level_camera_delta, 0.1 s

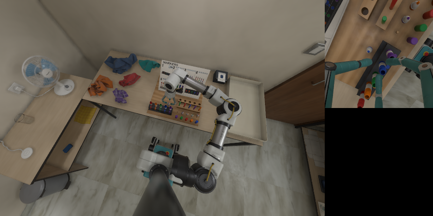R 56 848 382, 0 100 0, -26 0 -97, 33, tips 0 -23 199, 20 12 199, -20 11 199. Base. Camera 999, 0 93 36, 100 0 0

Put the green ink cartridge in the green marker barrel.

R560505508500500500499t500500500i500500500m500500500 B500500500
